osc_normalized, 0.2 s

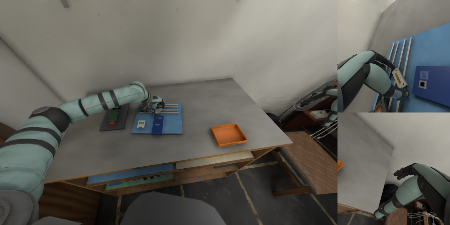R 460 -429 217, 0 0 -100, 100 0 0, 81, tips 13 -10 103, 18 89 104, 3 90 105. L 570 142 31, -2 -2 -100, -80 60 0, 37, tips 13 -5 104, 13 -73 105, 6 -37 61. Base. Head 8 41. Camera 145 11 509, 65 11 -75, 15 -99 -2

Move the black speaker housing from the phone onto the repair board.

[0.000, 0.000, 0.000, 0.000, 0.000, 0.000, -1.00, 0.000, 0.000, 0.000, 0.000, 0.000, 0.000, 0.000, 0.000, 0.000, 0.005, 0.010, 0.128, 0.000, 0.000, 0.000, 0.06, 0.000, 0.000, 0.000, 0.000, 0.000, 0.000, 0.000, 0.000, 0.000, 0.000, 0.000, 0.000, 0.000, 0.000]
